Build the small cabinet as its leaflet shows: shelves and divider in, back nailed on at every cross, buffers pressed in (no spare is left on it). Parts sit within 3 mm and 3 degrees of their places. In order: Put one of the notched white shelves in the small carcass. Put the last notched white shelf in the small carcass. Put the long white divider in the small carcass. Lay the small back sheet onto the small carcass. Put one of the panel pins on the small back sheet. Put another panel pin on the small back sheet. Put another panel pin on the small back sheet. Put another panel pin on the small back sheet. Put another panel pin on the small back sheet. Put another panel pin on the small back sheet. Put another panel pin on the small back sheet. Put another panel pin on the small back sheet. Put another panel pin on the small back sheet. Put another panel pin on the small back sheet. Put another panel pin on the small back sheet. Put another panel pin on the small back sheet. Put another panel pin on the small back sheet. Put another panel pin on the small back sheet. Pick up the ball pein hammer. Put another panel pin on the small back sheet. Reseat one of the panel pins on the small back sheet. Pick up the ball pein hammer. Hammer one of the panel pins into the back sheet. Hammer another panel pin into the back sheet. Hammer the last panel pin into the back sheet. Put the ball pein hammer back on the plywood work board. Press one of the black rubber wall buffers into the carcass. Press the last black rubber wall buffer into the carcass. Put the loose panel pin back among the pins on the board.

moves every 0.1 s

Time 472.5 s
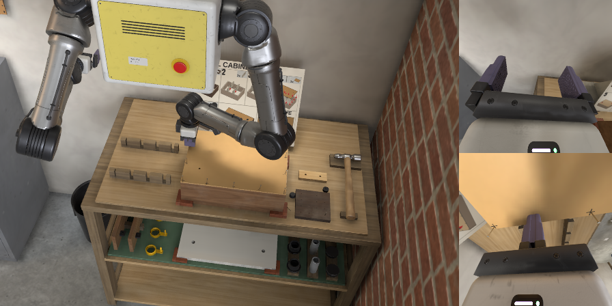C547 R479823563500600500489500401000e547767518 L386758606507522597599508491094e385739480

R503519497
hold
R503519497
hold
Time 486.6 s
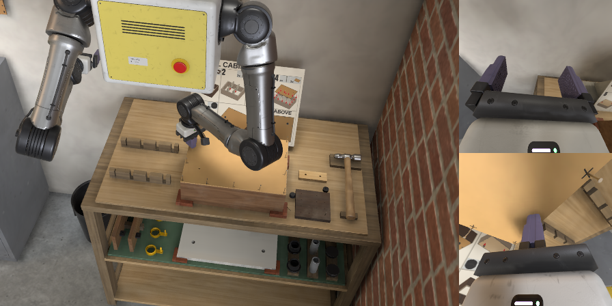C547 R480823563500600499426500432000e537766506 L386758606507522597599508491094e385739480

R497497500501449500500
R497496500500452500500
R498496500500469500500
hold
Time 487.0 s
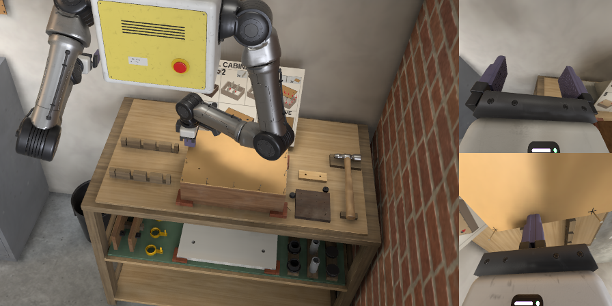C547 R479823563501600500487500401000e547767518 L386758606507522597599508491094e385739480

R499497500
hold
hold
hold
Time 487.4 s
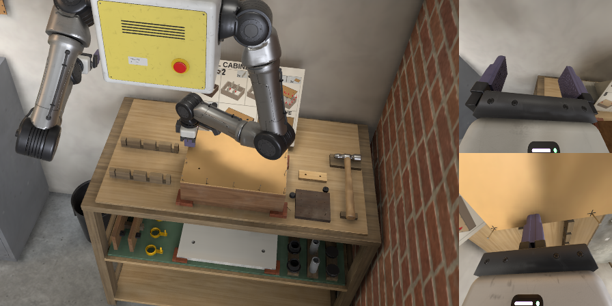C547 R479823562500600500488500401000e547767518 L386758606507522597599508491094e385739480

hold
hold
R500500500
hold
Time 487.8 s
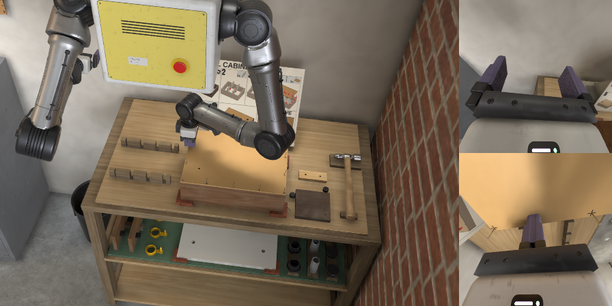C547 R479823562500600500488500401000e547767518 L386758606507522597599508491094e385739480

hold
hold
R500500500
hold
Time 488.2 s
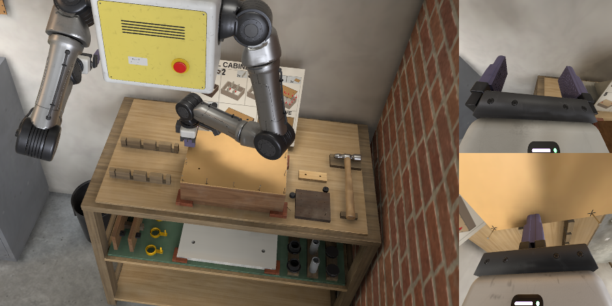C547 R479823562500600500488500401000e547767518 L386758606507522597599508491094e385739480

hold
hold
R500500500500500500514
R500500500500500500507
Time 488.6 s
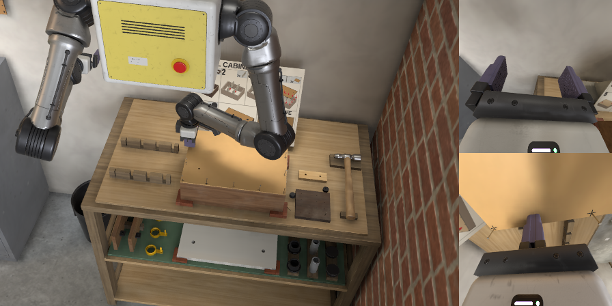C547 R479823562500600499488500401000e547767518 L386758606507522597599508491094e385739480

hold
hold
hold
R499498495
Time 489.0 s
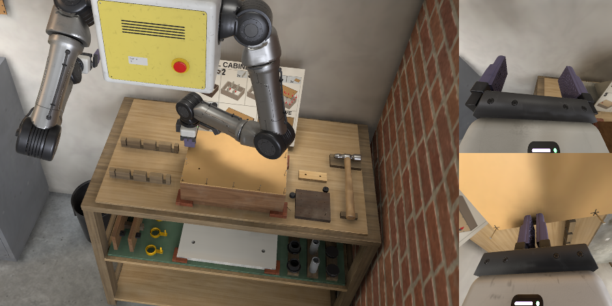C547 R479823563500600500488500401008e547767518 L386758606507522597599508491094e385739480

R499496500500499500500
hold
R500496500
hold
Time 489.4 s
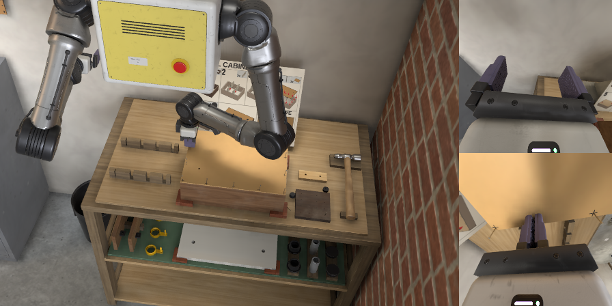C547 R479823563501600500489500401004e547767518 L386758606507522597599508491094e385739480

hold
hold
hold
hold
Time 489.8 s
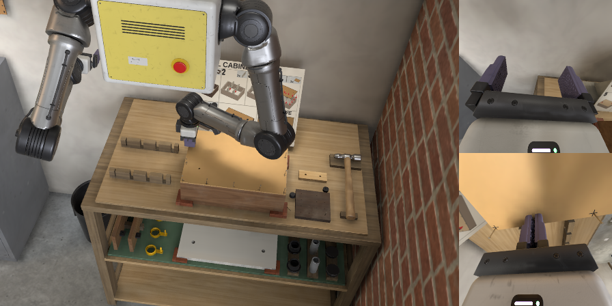C547 R479823563500600500489500401004e547767518 L386758606507522597599508491094e385739480

hold
hold
hold
hold
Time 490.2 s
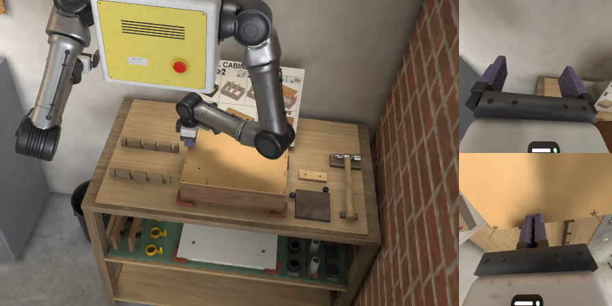C547 R479823563500600500489500401004e547767518 L386758606507522597599508491094e385739480

R499497500
hold
R499498500
R500499501501501500500
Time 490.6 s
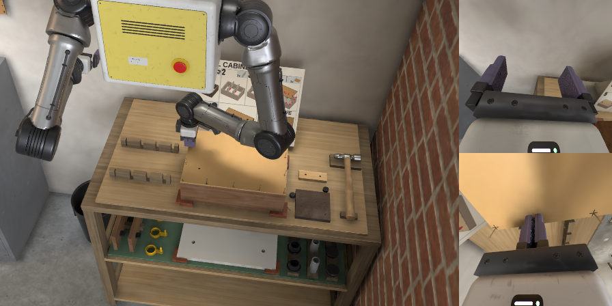C547 R479823563501600500489500401004e547767519 L386758606507522597599508491094e385739480

R500499501501505500500
R500499500500509500500
R501500500500513500500
R501500500500516500500
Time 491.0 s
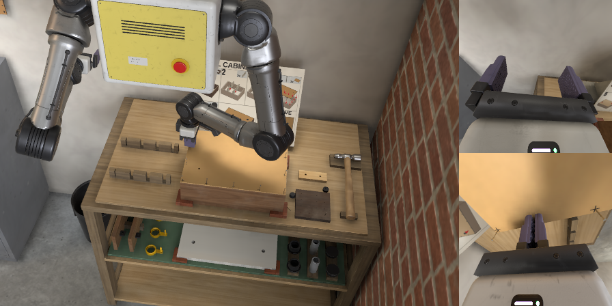C547 R479823563501600500481500402004e546767516 L386758606507522597599508491094e385739480

R501500500500518500500
R501500500500519500500
R501500500501519500500
R501500500501519500500
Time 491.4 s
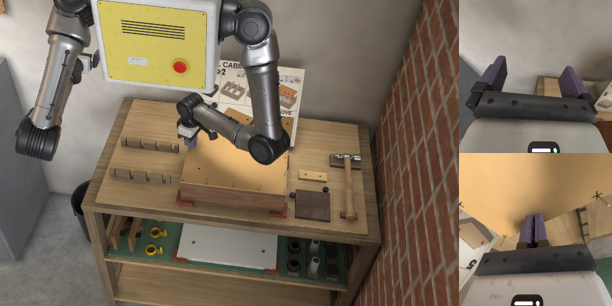C547 R479823563500600499454499411004e542767511 L386758606507522597599508491094e385739480

R501500501501518500500
R501500500500518500500
R501499501500518500500
R501499500501519499500
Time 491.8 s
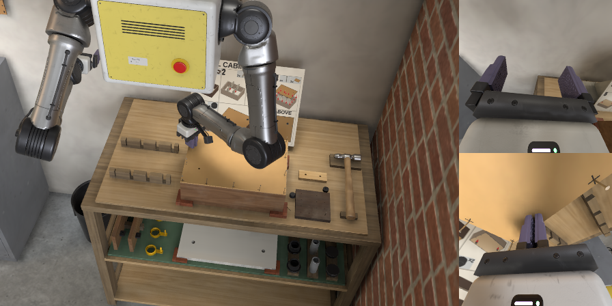C547 R480823563500600499435499424004e538766506 L386758606507522597599508491094e385739480

R501499500501518499500
R501499500501518500500
R501500500501518500500
R501500500501519500500
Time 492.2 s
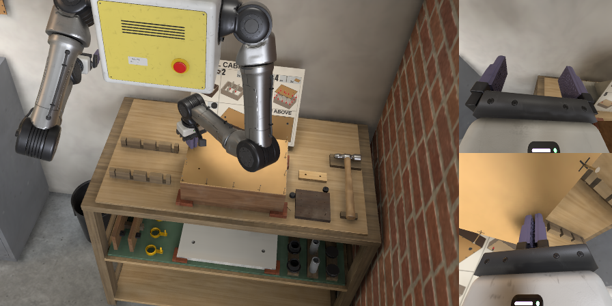C547 R480823563500600499418499443004e533765501 L386758606507522597599508491094e385739480

R501500500500519500500
R501500500500518500500
R501500500501518499500
R501500500501518499500
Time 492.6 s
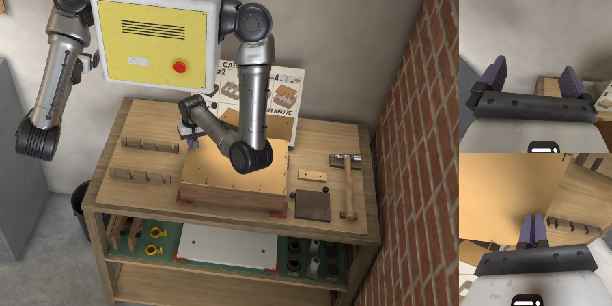C547 R481823563500600499405499469004e527763497 L386758606507522597599508491094e385739480

R501500500500518499500
R501500500500518500500
R501500499501519500500
R501500499501518499500
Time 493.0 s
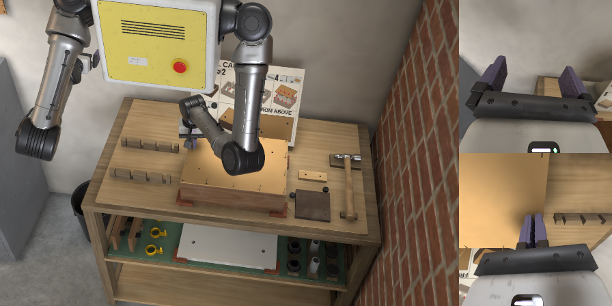C547 R481823563499600499400499495004e521761493 L386758606507522597599508491094e385739480

R501499500500515499500
R501500500500510499500
R501500500501506499500
R500500500501502499500
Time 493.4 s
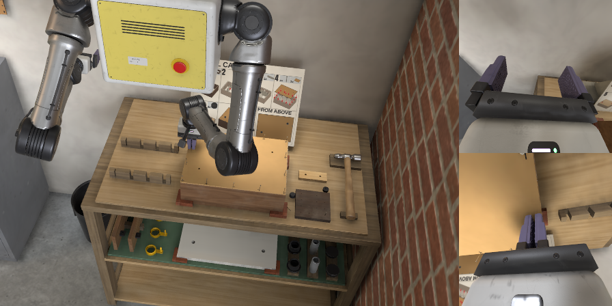C547 R481823562499600499401499510004e517760490 L386758606507522597599508491094e385739480

hold
hold
hold
hold
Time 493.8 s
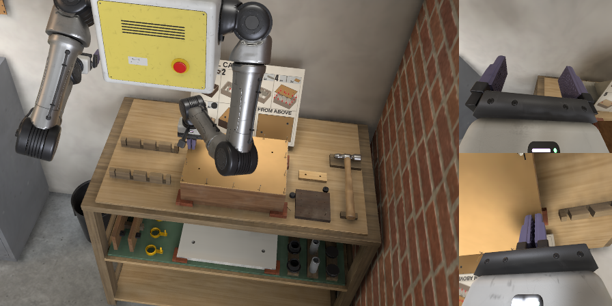C547 R481823562499600499401499511004e517760490 L386758606507522597599508491094e385739480

hold
hold
R501500500500500500505
hold
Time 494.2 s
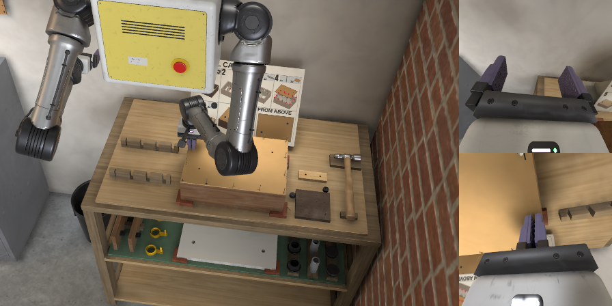C547 R481823562499600499401499511004e517760490 L386758606507522597599508491094e385739480

R501499500500500499507
hold
R502499500500500499510
R501499501
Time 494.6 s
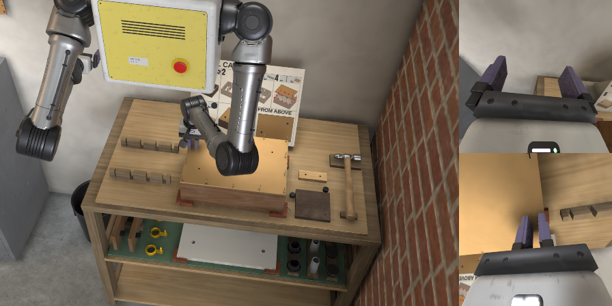C547 R482823562500600499401500511014e517760490 L386758606507522597599508491094e385739480

R500499501501500500504
R501499500
R500499500500500500504
hold
